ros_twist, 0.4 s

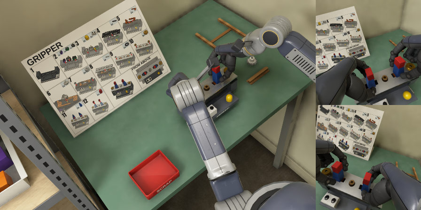R 571 -112 117, 0 42 -91, 100 -1 0, 26, tips 16 28 123, 23 70 125, 6 70 124, -10 40 65, -21 39 59. L 573 -15 116, 0 -42 -91, -100 0 0, 33, tips 15 -24 124, 24 -72 125, 6 -72 125, -10 -40 66, -21 -39 59. Base. Camera 37 369 940, 55 -26 -79, -60 -79 -16

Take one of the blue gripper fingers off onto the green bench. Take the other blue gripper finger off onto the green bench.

right_twist: {linear: {x: 0.001, y: -0.001, z: -0.004}, angular: {x: 0.00, y: 0.00, z: 0.00}}
right_gripper: {position: 0.021}
right_thumb: {thumb_x: 0.000, thumb_y: 0.018, thumb_z: 0.000}
right_index: {index_x: 0.001, index_y: -0.018, index_z: 0.000}
right_middle: {middle_x: 0.000, middle_y: -0.016, middle_z: 0.001}
right_ring: {ring_x: 0.000, ring_y: -0.002, ring_z: 0.000}
right_little: {little_x: -0.001, little_y: 0.000, little_z: 0.001}
left_twist: {linear: {x: 0.000, y: 0.000, z: -0.005}, angular: {x: 0.00, y: 0.00, z: 0.00}}
left_gripper: {position: 0.022}
left_thumb: {thumb_x: 0.000, thumb_y: 0.000, thumb_z: 0.002}
left_index: {index_x: 0.000, index_y: 0.012, index_z: 0.001}
left_middle: {middle_x: 0.001, middle_y: 0.011, middle_z: 0.003}
left_ring: {ring_x: 0.000, ring_y: 0.000, ring_z: 0.004}
left_little: {little_x: 0.001, little_y: -0.001, little_z: 0.004}
cmd_vel: {linear: {x: 0.000, y: 0.000}, angular: {z: 0.000}}
